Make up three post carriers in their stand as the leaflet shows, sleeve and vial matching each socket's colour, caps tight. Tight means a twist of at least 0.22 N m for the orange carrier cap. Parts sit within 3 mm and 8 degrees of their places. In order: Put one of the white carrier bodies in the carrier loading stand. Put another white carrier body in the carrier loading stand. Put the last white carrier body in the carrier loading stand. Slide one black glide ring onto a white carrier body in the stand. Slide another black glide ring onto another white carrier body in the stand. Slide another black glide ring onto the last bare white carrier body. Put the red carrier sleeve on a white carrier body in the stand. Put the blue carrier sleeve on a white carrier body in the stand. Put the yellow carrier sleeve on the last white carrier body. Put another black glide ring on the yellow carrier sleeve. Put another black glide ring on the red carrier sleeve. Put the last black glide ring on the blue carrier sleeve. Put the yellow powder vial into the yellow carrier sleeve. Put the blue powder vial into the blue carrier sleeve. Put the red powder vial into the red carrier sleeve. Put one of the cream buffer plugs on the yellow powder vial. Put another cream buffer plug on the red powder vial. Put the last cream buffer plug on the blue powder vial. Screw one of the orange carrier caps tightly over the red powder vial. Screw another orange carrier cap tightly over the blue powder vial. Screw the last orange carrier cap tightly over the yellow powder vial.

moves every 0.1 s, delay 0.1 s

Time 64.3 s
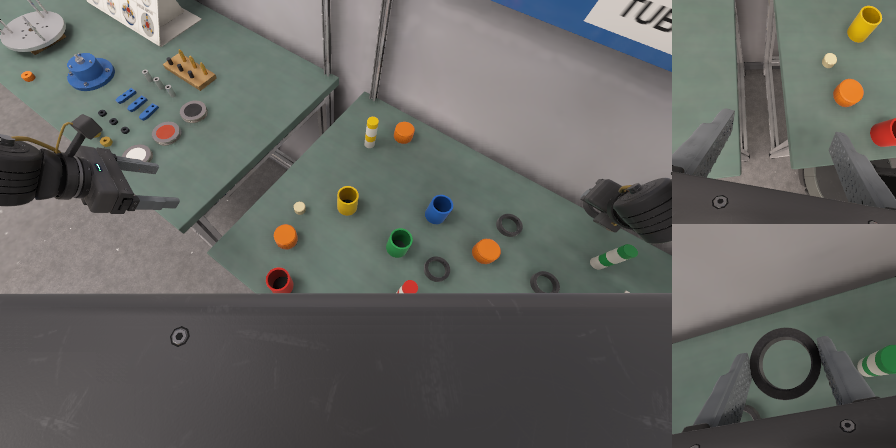C566 R636640330538578550579500439058e658556265 L420626332551578537559500420085e344548265

R455491513500479501500
R454491511500479501500
R454492510500479500500
R454492508500479500500
R452491507500479500500
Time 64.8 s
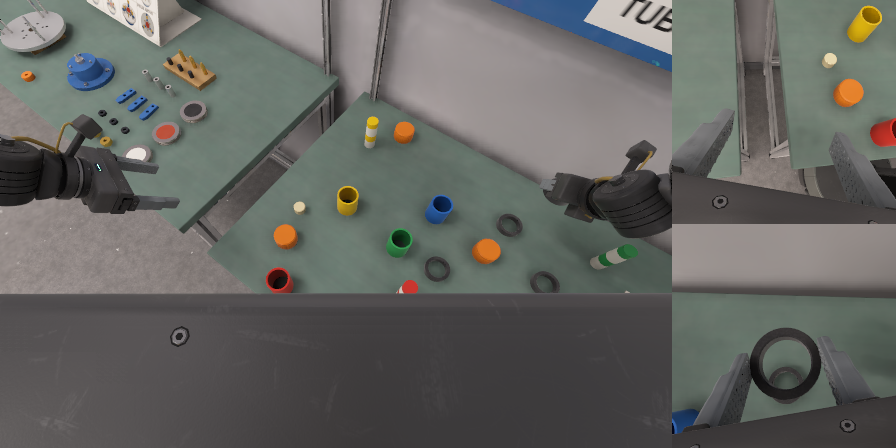C566 R614636336518578560596500471058e657557270 L420626332551578537559500420085e344548265

R452491506501479501500
R453491504500479501500
R453491502500479500500e493502519
R452491501500479500500e492500523
R452492500500479500500
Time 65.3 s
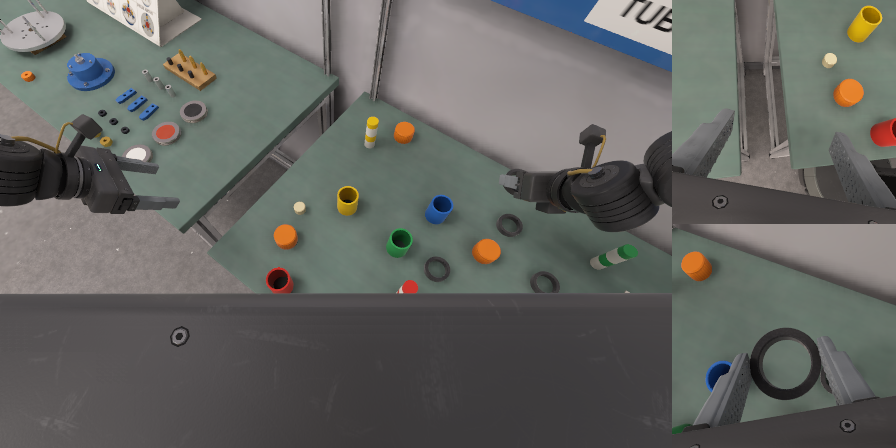C566 R590632339496578563600500507058e653559279 L420626332551578537559500420085e344548265

R452492499500479501500
R451491498500479501500
R451491496500479500500
R452491495500479500500
R451491495500479500500
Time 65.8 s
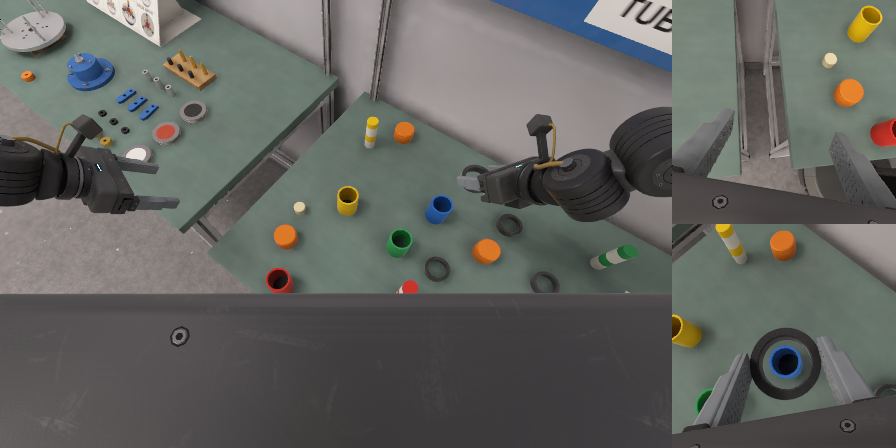C566 R566628338474578557591500542058e646561292 L420626332551578537559500420085e344548265

R451492495500479500500e479498532
R454494494500480500500
R462498495500483500500
R471502495500487501500
R485503497500493501500
